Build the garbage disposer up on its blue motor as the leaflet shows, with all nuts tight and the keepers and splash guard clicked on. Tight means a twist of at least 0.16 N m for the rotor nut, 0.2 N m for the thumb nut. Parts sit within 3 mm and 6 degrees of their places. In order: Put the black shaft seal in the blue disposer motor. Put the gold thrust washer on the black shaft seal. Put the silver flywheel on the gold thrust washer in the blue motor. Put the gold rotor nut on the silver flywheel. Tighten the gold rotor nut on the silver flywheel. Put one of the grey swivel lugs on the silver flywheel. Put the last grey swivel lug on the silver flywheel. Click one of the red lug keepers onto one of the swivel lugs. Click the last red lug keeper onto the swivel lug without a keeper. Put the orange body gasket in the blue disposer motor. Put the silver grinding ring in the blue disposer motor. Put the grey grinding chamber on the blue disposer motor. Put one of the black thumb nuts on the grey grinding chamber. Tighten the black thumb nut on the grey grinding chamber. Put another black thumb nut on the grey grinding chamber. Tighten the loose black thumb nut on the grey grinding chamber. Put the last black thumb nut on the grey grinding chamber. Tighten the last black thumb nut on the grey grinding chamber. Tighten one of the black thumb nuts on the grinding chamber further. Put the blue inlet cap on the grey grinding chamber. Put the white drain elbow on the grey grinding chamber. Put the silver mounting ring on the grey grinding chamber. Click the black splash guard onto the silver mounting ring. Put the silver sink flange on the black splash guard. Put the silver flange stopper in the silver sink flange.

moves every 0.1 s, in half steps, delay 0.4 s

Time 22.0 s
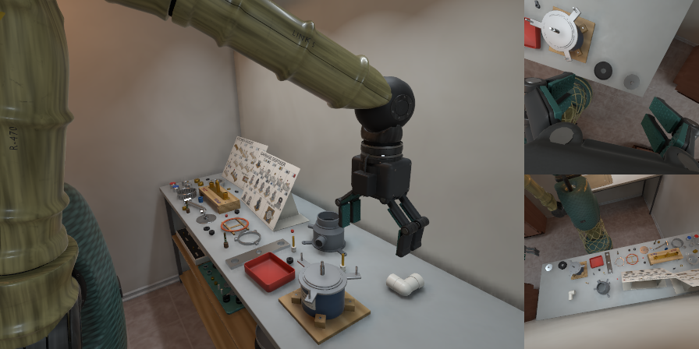C519 R545572370500600500554500416112e440461341

hold
B500500502
B500500506
B500500513
B500500520
R500500504 B500500526
B500500532
B500500538
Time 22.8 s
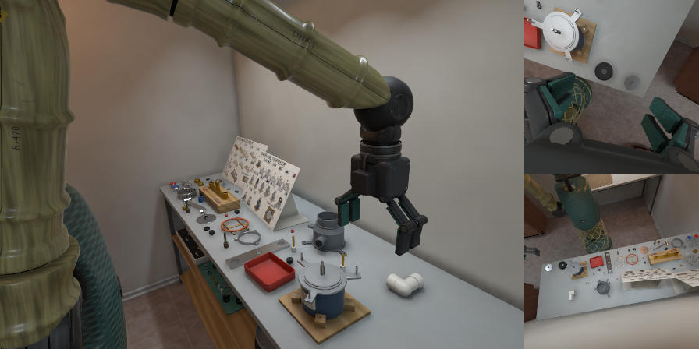C519 R545572373500600500556500417112e441461343

R498498502 B500500544
B500500550
B500500555
R498500502 B500500559
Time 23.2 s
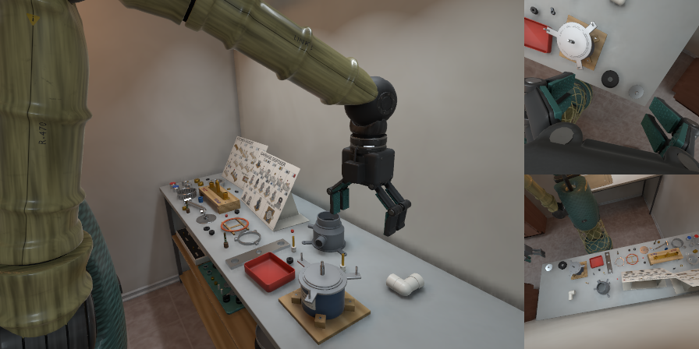C519 R544572391500600500564500423112e444461351

B500500564
B500500568
B500500572
R498500502 B500500575
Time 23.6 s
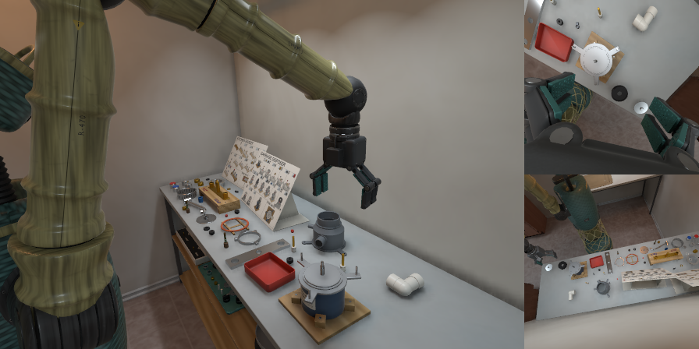C519 R538572421500600500575500434112e446461365

B500500578
B500500580
B500500582
B500500583
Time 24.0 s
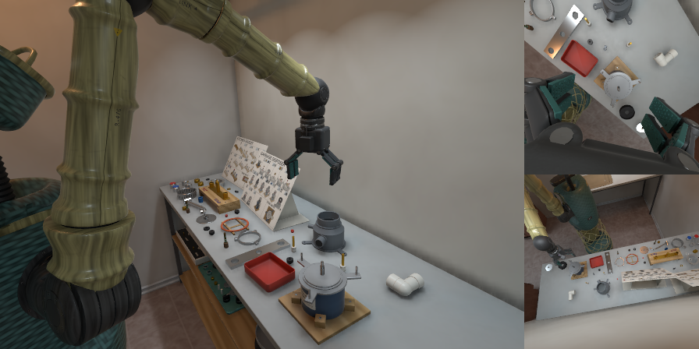C519 R523572459500600500588500452112e446461384

B500500583
B500500585
B500500585
B500500583
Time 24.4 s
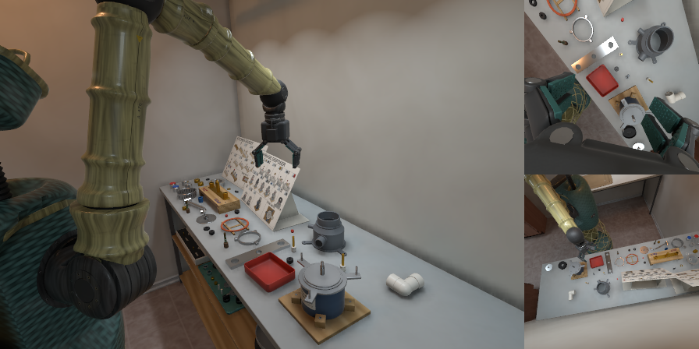C519 R497572496500600500597500475112e441461404

B500500581
R500498500 B500500580
B500500578
B500500575
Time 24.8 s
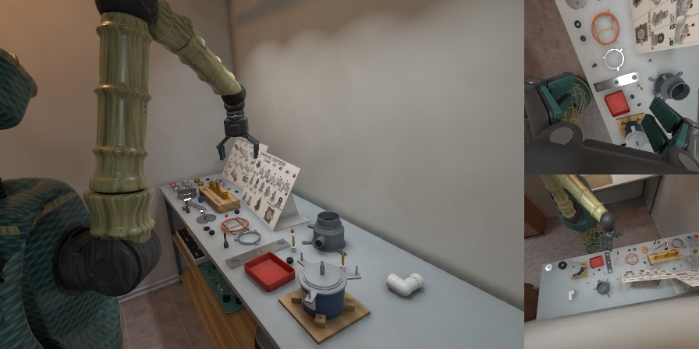C519 R461572527500600500600500501112e430461424

B500500572
B500500568
B500500565
R500500498 B500500560
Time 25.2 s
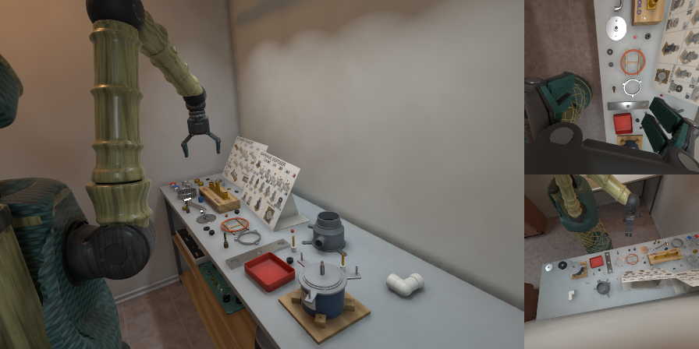C519 R422572547500600500597500525112e416461439

B500500556
B500500550
R502498500 B500500544
B500500539
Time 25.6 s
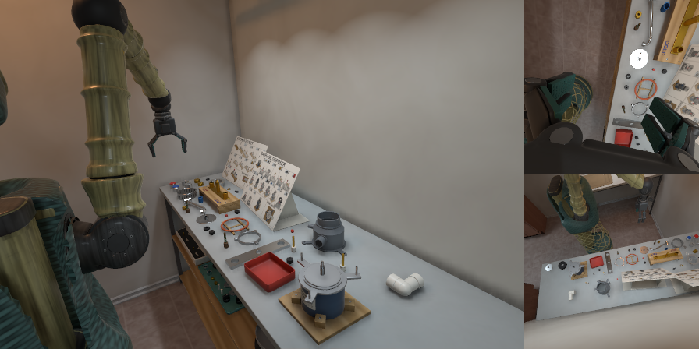C519 R386572555500600500590500544112e402461448

B500500533
B500500526
R502500498 B500500520
B500500514
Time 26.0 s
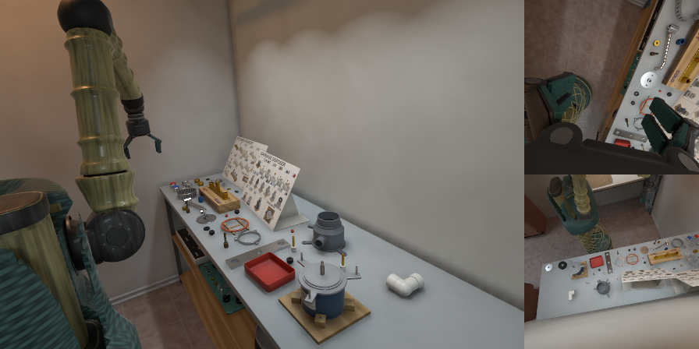C519 R361572557500600500583500556112e391461453

R502500500 B500500507
B501500500
B505500492
B509500483
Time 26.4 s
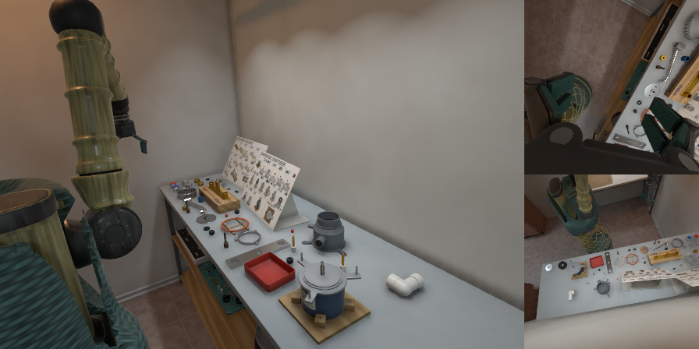C519 R349572556500600500579500561112e386461455

B514500475
R502500500 B519499466
B524499458
R502500500 B529499452
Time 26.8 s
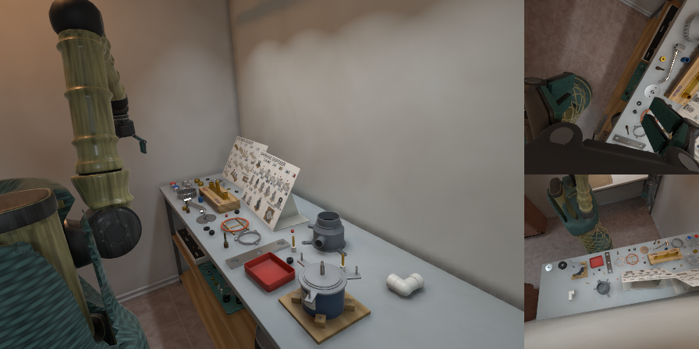C519 R352572558500600500581500559112e387461456

B532499445
R500500500 B535498438
B539498433
R504500500 B542497429
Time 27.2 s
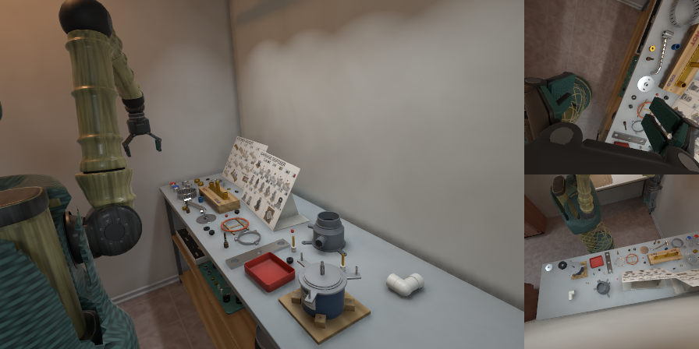C519 R369572566500600500587500549112e391461461

B544497424
B545497423
B546497421
R500498498 B547496419
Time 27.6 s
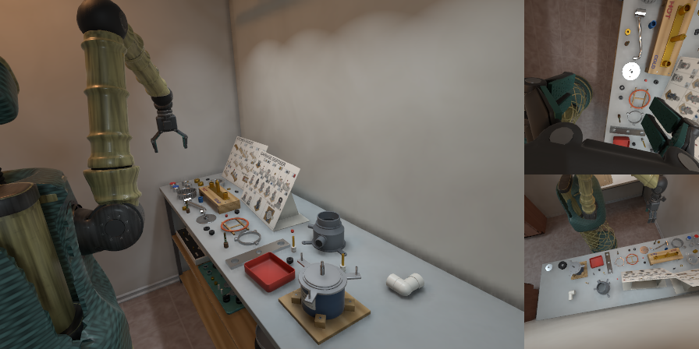C519 R395572574500600500594500533112e397461465

B548496418
B547496422
B546497423
B544497425
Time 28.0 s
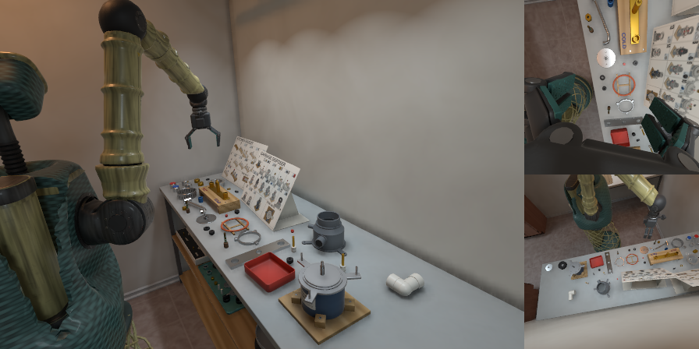C519 R437572577500600500600500506112e411461472

B542497427
B540497432
B537497437
R498500502 B533498444
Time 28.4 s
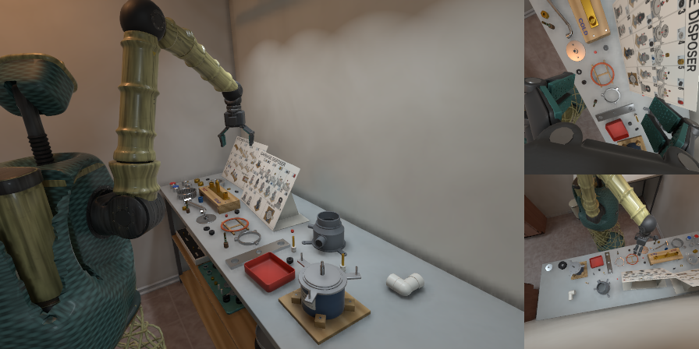C519 R473572570500600500598500482112e422461475

B529498452
B525498458
R498498500 B520499467
B516499474
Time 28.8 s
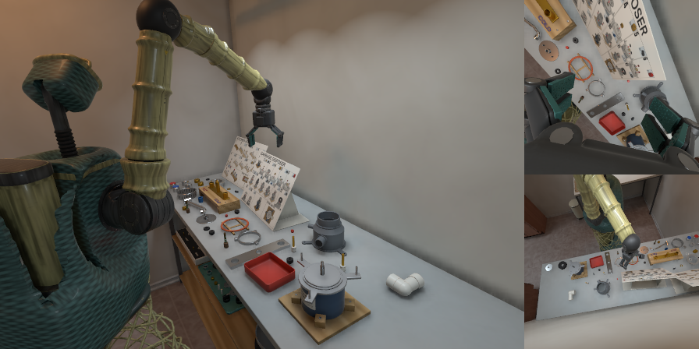C519 R500572559500600500593500464112e432461475

R496498502 B511499481
B506499490
hold
hold
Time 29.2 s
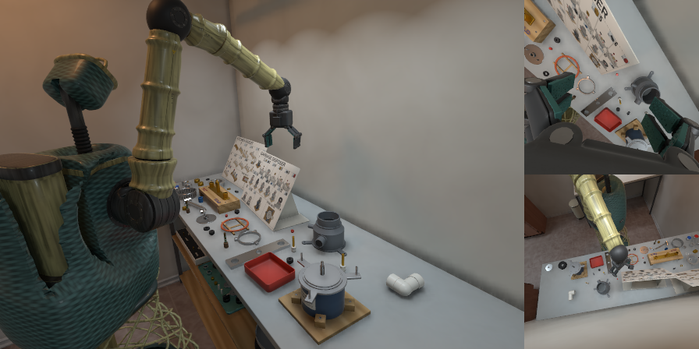C519 R515572550500600500589500454112e438461474

hold
hold
hold
R498500502
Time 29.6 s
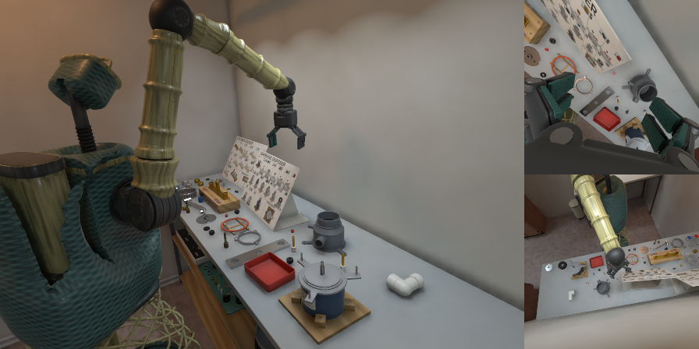C519 R516572549500600500588500452112e439461474

hold
hold
hold
R478512501500496500460e482498509 B500500500
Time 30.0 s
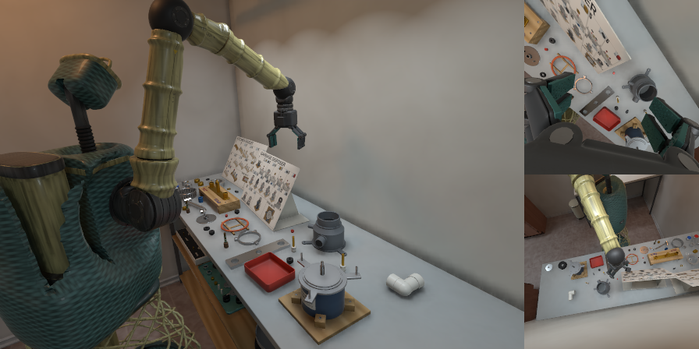C519 R517572549500600500588500452112e439461474

R452528504500492500460e461496520
R430542507500490500460e445496531
R418550508500488500460e440496535
R414556506500486500474e439498533
R414558506500486500500e443502531
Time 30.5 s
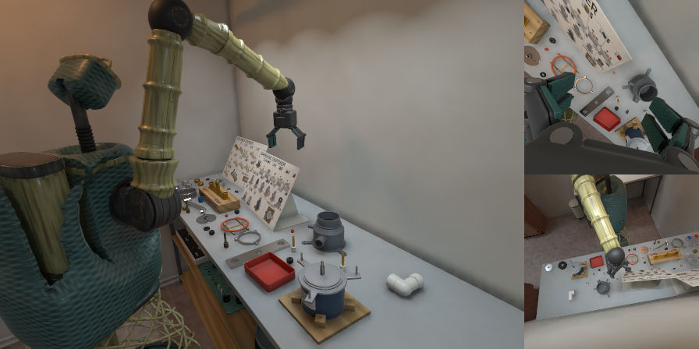C519 R514574549500600500589500454101e435461476

R414556508500486500500e451504526
R416554510500486500500e461502520
R416554510500488500500e469502515
R414556508500486502500e475504515
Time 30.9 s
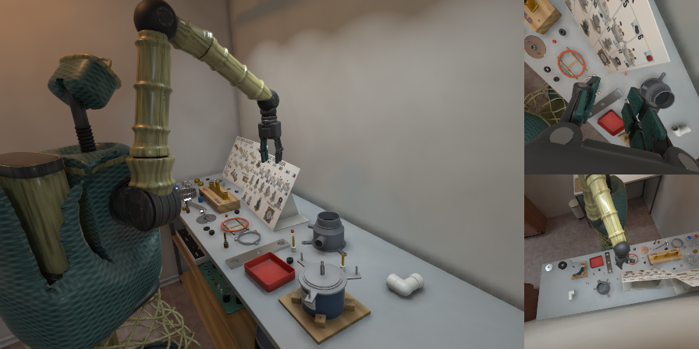C519 R496586551500600500593500463046e421460484

R414554510502486502500
R414552512502486502500
R414552510500486502500
R414554508500486500500
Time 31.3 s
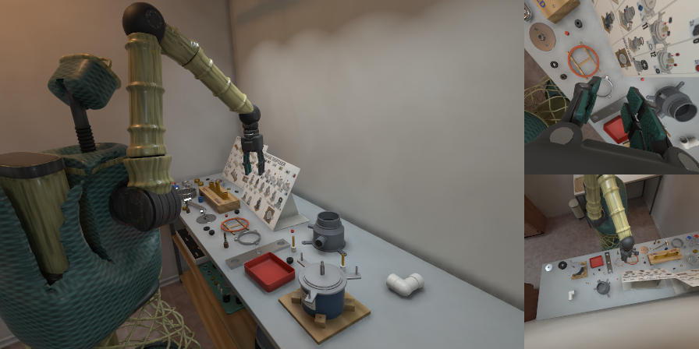C519 R477598553501600499596499472046e413461489

R416554506502488500500
R416554506502488502500
R414554508500486502500
R414558512500486502500e484516541
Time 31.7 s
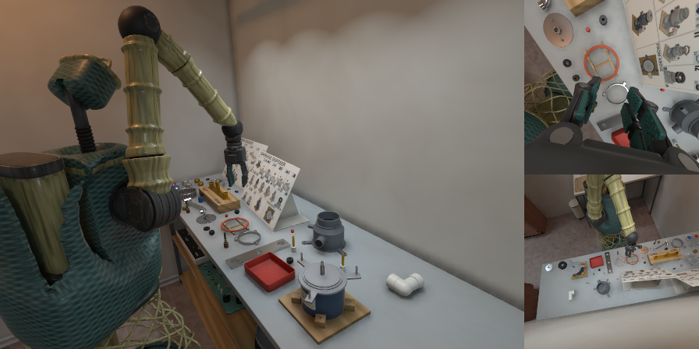C519 R458610555501600499599499483046e409463493

R414560512502486502500e492518546
R418564508502486502500e516518547
R434574507500486502500e527528563
R450580508500488502500e526538577
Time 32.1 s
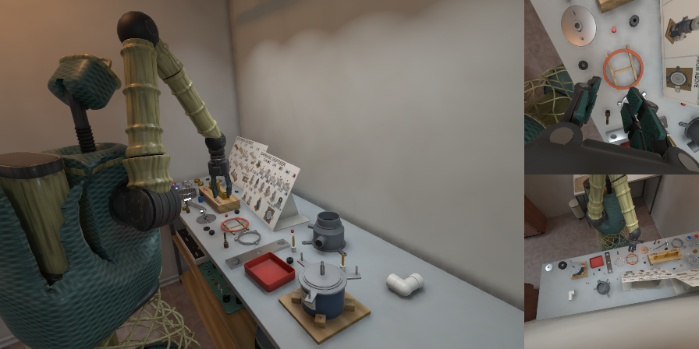C519 R440623556501600500600499493046e404466501

R470576507e526540575
R486562503e527536565
R498544500e526528545
R500530500e523518529
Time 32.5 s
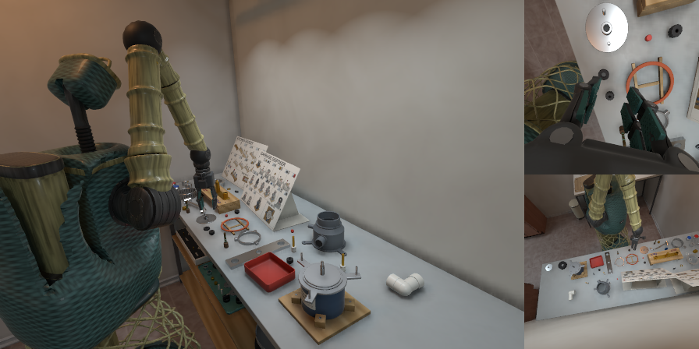C519 R424638558501600499600499504046e406472515

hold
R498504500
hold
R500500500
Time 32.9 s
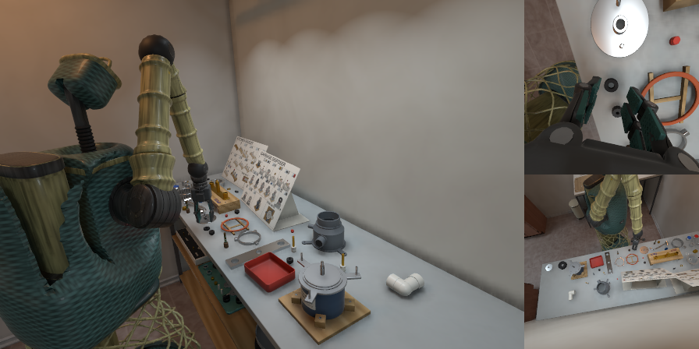C519 R421651559500600500600500505046e411478526

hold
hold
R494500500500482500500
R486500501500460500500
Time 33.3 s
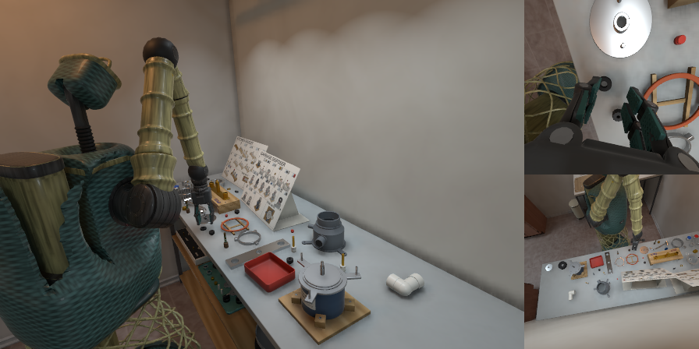C519 R421652559500600500600500505046e411479526

R480500503500444500500
R478498505500434500500
R478498505500430500500
R478500505500428500500
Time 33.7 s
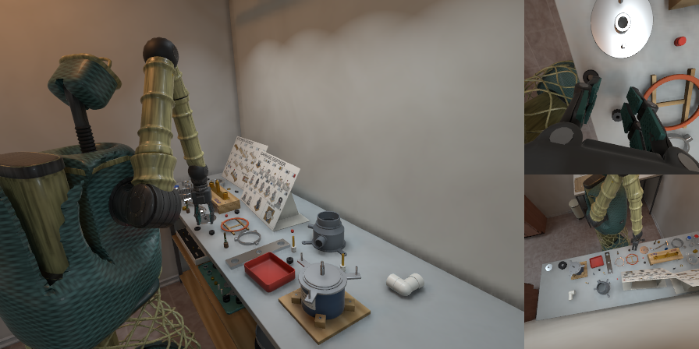C519 R420652559500600500599500510046e412479526

R476500505500428500500
R476498505500432500500
R480498503500442500500
R484498501500452502500
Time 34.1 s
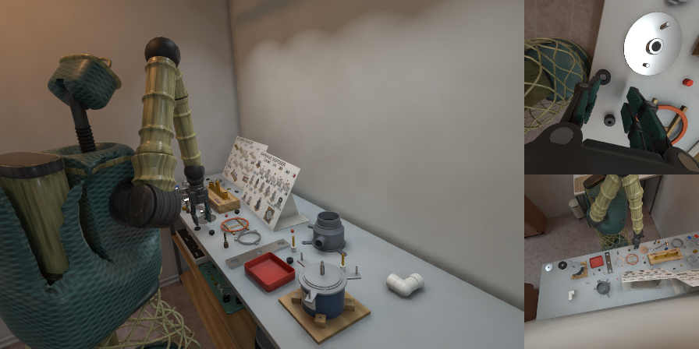C519 R415652560500600500580500561046e414479526

R488498501500466502500
R494500502500480500500
R496500502500490500500
R498500500
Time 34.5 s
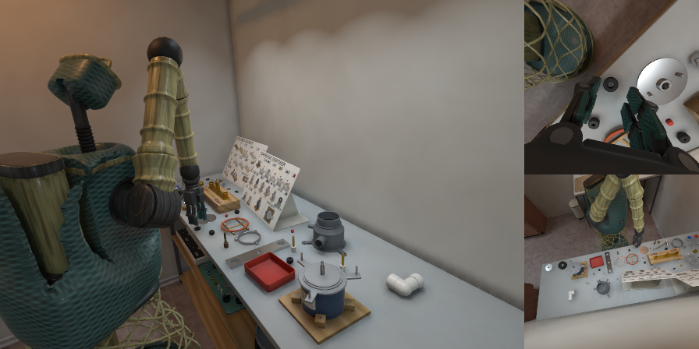C519 R411652561501600500546500589046e415479526

hold
hold
hold
hold
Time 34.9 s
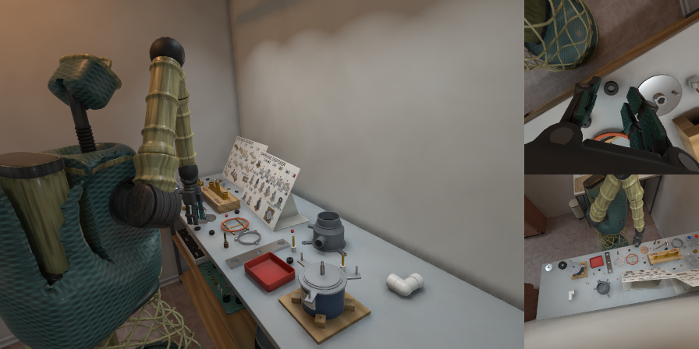C519 R409651561500600500529500596046e417479526

hold
Re520502499
Re536504500
Re538504500
Re538504500
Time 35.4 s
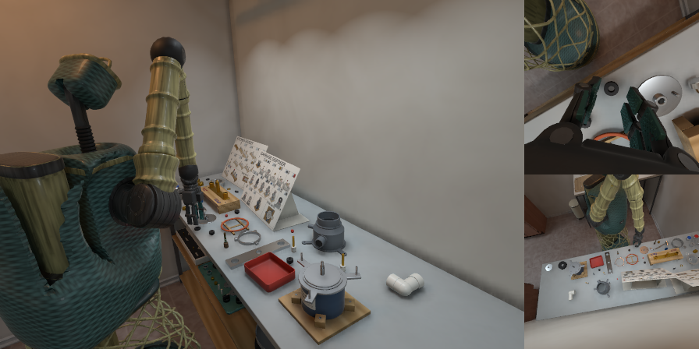C519 R409652561500600500529500596046e418479526

Re540506500
Re544508500
Re548510500
Re554512499
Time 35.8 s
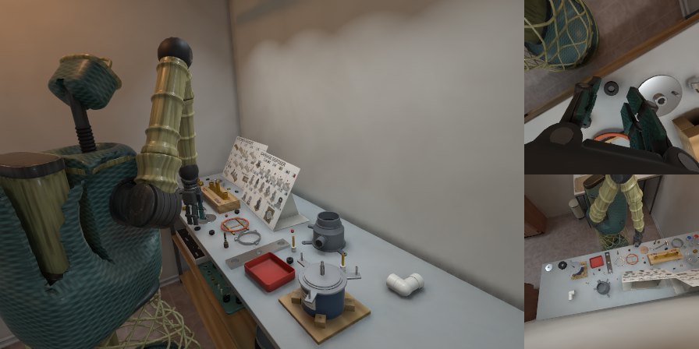C519 R409652561500600500529500596046e426480526

R500508500e539514510
R500526500e497518528
R500538500e470520535
R500536498e466518534
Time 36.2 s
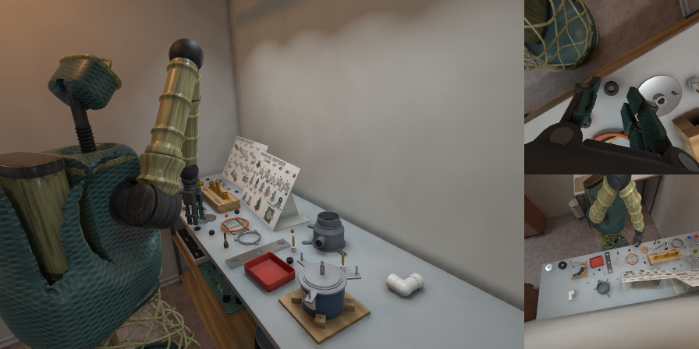C519 R409651561500600500529500596046e436482526

R502524498e473512523
R502516498e479508517
R500510500e486506509
Re492502504
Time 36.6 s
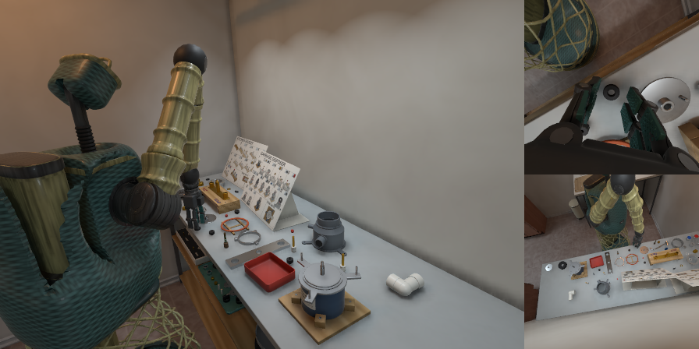C519 R410658561500600500529500596046e433486533

hold
hold
R500500498500500500470
hold
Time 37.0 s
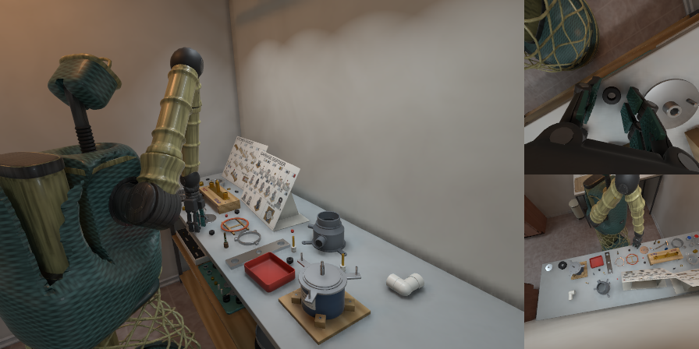C519 R410661561500600500529500596046e430487535

hold
hold
hold
hold
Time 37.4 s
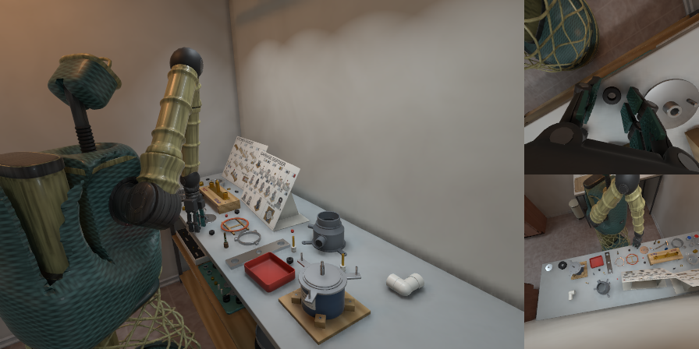C519 R410661560500600500529500596043e430487535

R500490500
R500474502
R500460500
R498454500
R498464500
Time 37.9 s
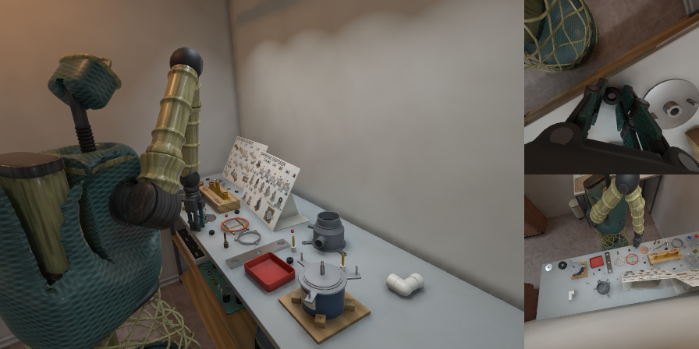C519 R410660560500600500529500596027e431487534

R500482500
hold
hold
hold
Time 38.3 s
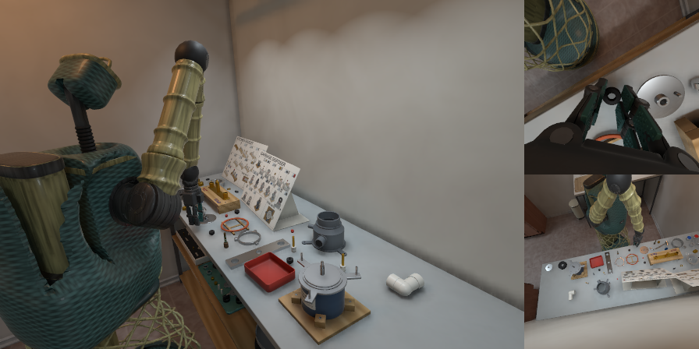C519 R410652561500600500529500596027e437483528

R500482500
R504460500500502500500e538486460
R524436499500512500500e565478431
R550428502500524500500e576476412
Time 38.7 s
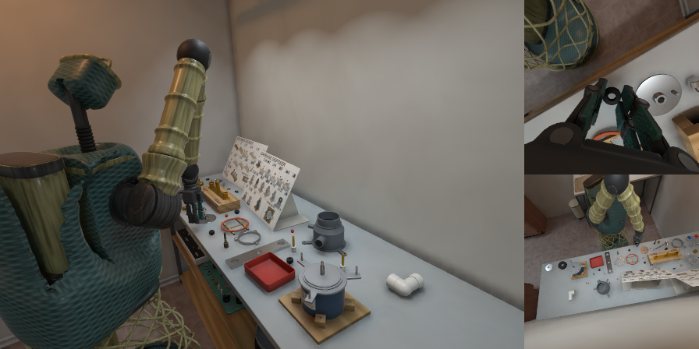C519 R410651561500600500529500596027e440482525

R584448506500538500500e572486418
R611476509498550500500
R625492512498558500500
R629498512500558498500
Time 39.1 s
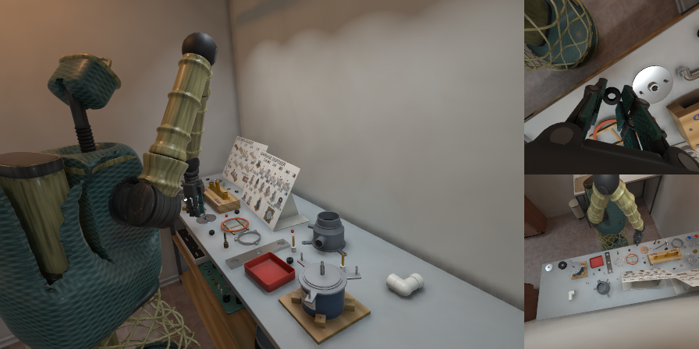C519 R415638561500600501538499593027e452477511

R628498502500558496500
R626496492500558496500
R623496480500556498500
R621494468500556498500e526496455
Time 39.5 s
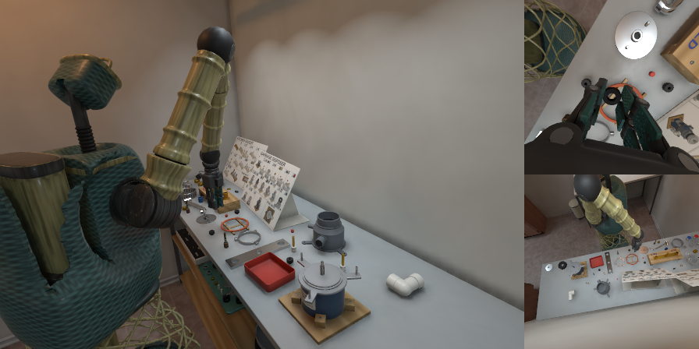C519 R438635563499600500567501574027e463477502

R616492456500558498500e520494451
R614490451500558498500e514492453
R610490445498558498500e508492456
R607492437498558498500e506492458
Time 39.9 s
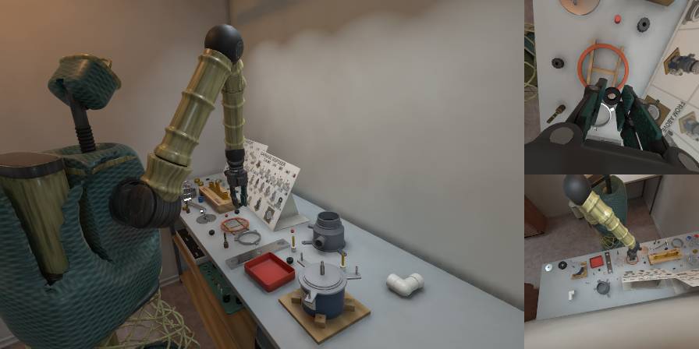C519 R468634559499600500594501534027e472478490

R603492427498558496500e502492456
R593490430498554496500e500492460
R556494455498534498500e495494480
R519498483
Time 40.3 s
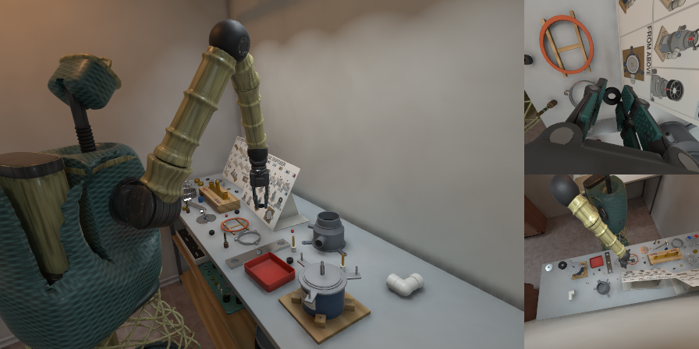C519 R492632547499600501600501491027e477477478

hold
hold
R534494460500524500500
R566490419500548500500
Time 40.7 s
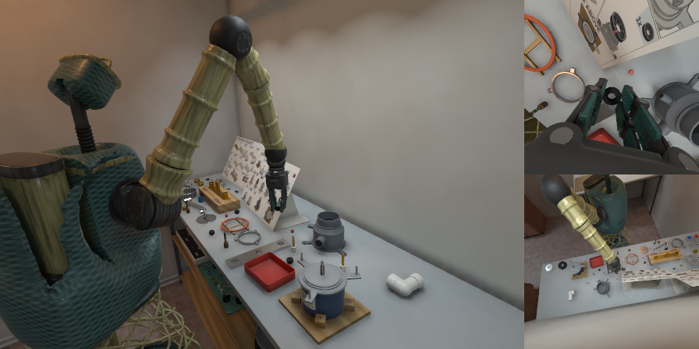C519 R505631537499600501594501466027e478476471

R575484398502556500500
R573484394500558498500
R565482393498558498500e486488451
R559478391498558500500e482488453
